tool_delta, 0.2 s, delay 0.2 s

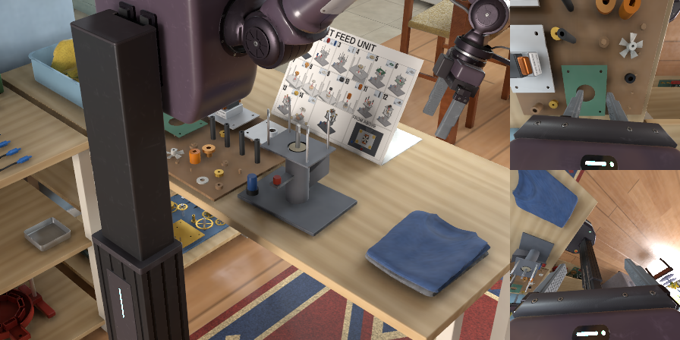R 322 704 1230, -38 92 -14, -2 -16 -99, 110. L -245 1056 1943, 0 100 0, -77 0 -64, 43. Base. Camera 1914, -1 55 84, 100 1 0

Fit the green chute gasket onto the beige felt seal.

R500500500500500500500 L476516517500500491500 B500500500
